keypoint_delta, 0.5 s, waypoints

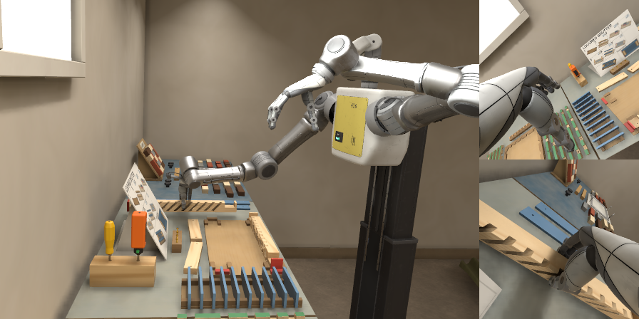R -226 575 1841, 0 100 0, -14 0 99, 34, tips 14 25 134, 24 75 135, 7 75 135, -12 75 131. L 159 109 1156, 0 100 0, 100 0 7, 104, tips 9 10 133, 25 -112 135, 6 -113 135, -11 -113 131. Base. Camera 1475, 1 18 98, 100 -6 0

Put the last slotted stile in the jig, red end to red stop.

R578430538504499514496500482t504541484i498475492m500486495r500493498 L501500500500500500500500500 B500500500
